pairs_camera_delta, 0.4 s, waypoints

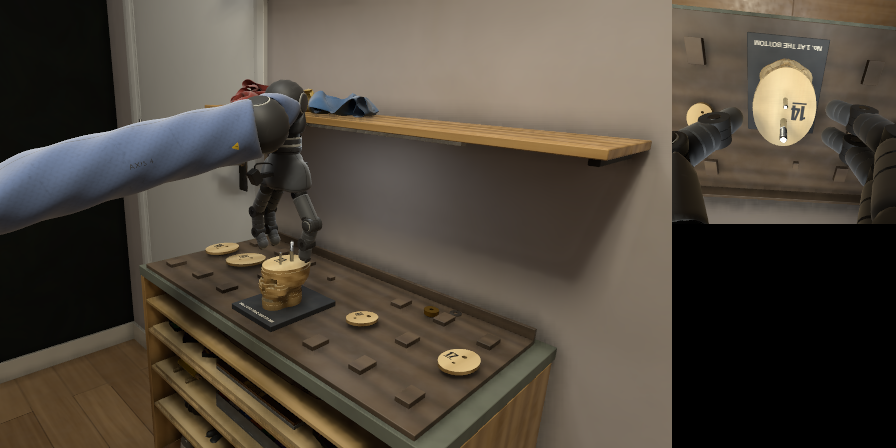R -96 38 916, -3 95 30, -72 -23 65, 81, tips 0 -53 176, 15 51 178, -15 51 178. Base. Camera 441, 4 -96 -28

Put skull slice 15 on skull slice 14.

position x=-23 y=-38 z=+15 rotation rx=-0.1 ry=+0.3 rz=+0.1 grip=+1 thumb thumb_x=+0 thumb_y=-1 thumb_z=+0 index index_x=+0 index_y=+1 index_z=+0 middle middle_x=+0 middle_y=+1 middle_z=+0 | base forward=+0 left=+0 turn_left=+0.0
